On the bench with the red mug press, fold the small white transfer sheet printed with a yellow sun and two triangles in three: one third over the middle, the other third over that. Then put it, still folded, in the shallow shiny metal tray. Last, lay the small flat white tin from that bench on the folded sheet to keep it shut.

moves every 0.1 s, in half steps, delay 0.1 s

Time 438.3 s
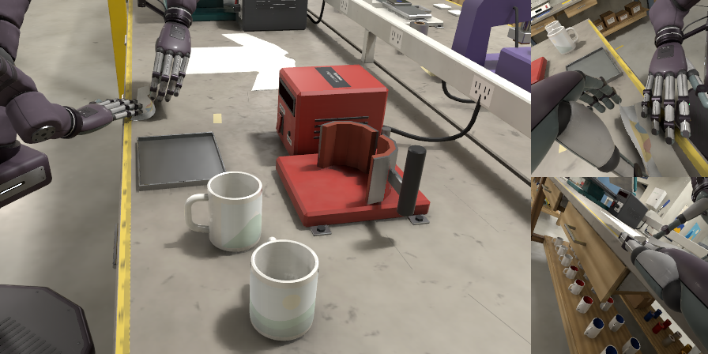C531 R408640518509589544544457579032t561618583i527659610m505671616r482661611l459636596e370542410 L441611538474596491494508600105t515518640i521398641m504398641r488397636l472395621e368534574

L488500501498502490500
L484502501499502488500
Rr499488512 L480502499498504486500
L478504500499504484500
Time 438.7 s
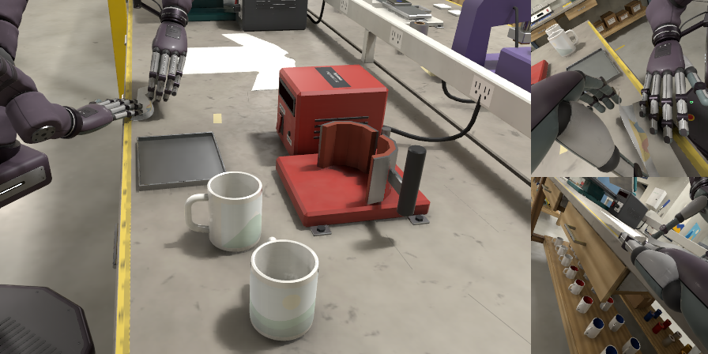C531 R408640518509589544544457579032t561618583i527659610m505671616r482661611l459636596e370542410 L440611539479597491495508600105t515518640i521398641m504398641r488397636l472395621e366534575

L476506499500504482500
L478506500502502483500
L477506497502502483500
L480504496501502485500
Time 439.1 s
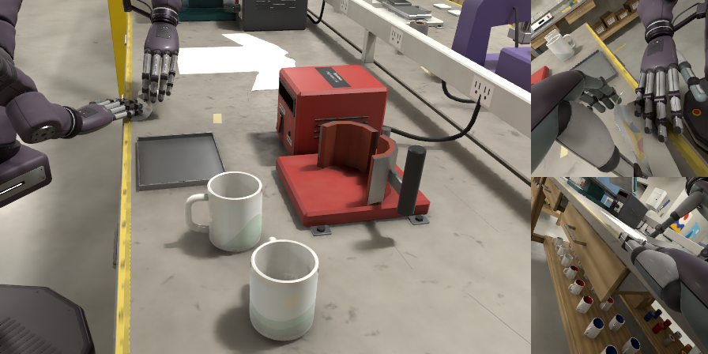C531 R408640518509589544544457579032t561618583i527659610m505671616r482661611l459636596e370542410 L437612538488599492498508600105t515518640i521398641m504398641r488397636l472395621e357535577

L481504497500502487500
L488504498499502488500
L489504499500502491500
Rr499487512
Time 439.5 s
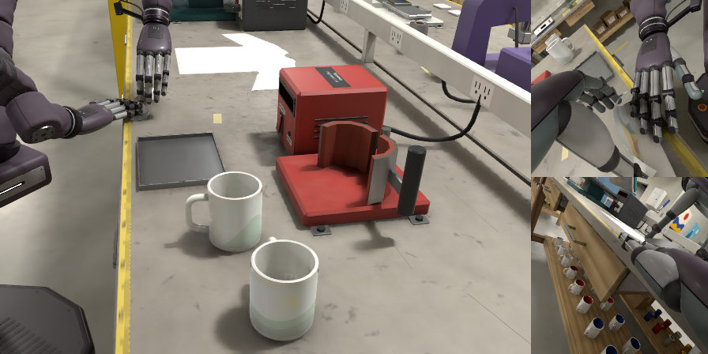C531 R408640518509589544544457579032t561618583i527659610m505671616r482661611l459636596e370542410 L435613538495600492499508600105t515518640i521398641m504398641r488397636l472395621e352536578

hold
Rl500497502
Li500501500
hold
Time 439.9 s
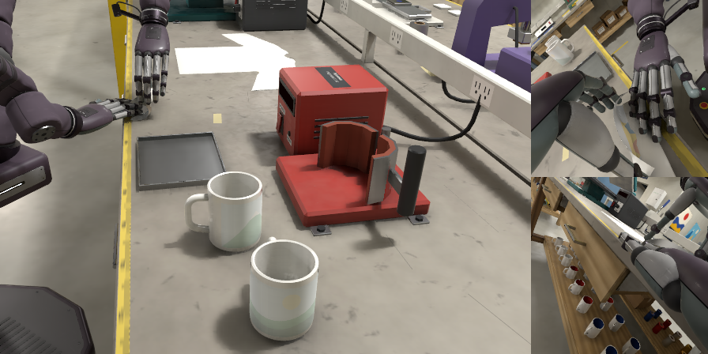C531 R408640518509589544544457579032t561618583i527659610m505671616r481661611l459636596e370542410 L435614538496600492500508600105t515518640i521398641m504398641r488397636l472395621e351536578

Rr500488512
Rl500498503
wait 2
Rr500488513 L501500498
hold
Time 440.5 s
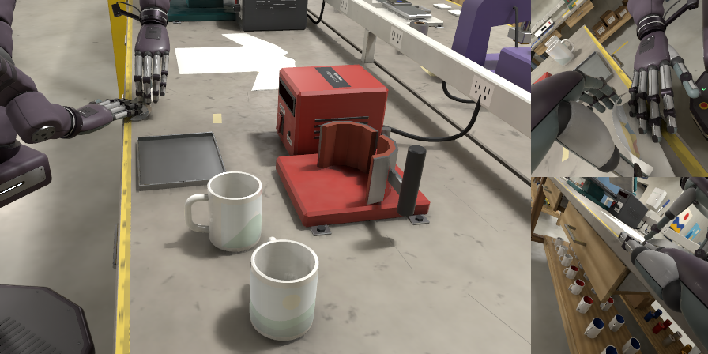C531 R408640518509589544544457579032t561618583i527659610m505671616r482661611l459636596e370542410 L435614538496600492500508600105t515518640i521399641m504398641r488397636l472395621e351536578

hold
hold
hold
Rr500487512 L501498498500500504500
Rl500498503 L504498497500498509500
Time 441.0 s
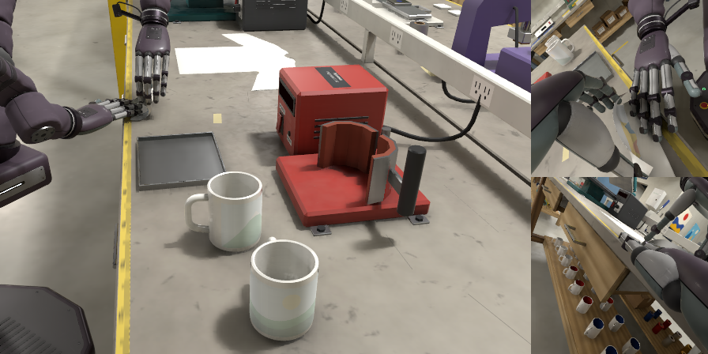C531 R408640518509589544544457578032t561618583i527659610m505671616r482661611l459636596e370542410 L435614538496600492500508600105t515518640i521399641m504398641r488397636l472395621e352536578

Rr500487511 L508496497501498516500i500499500
L513496498500498522500
L519496499499498529500
Rr500488512 L521496500498498535500i500501500
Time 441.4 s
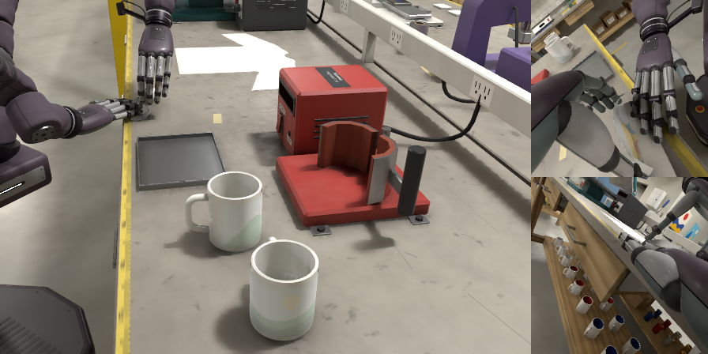C531 R408640518509589544544457579032t561618583i527659610m505671616r482661611l459636596e370542410 L436613538489599492499508600105t515518640i521398641m504398641r488397636l472395621e356535577

L522494500499498540500i500501500
L522494500499498540500
Rl500497502 L522494500498498542500
L522496500499498540500i500499500
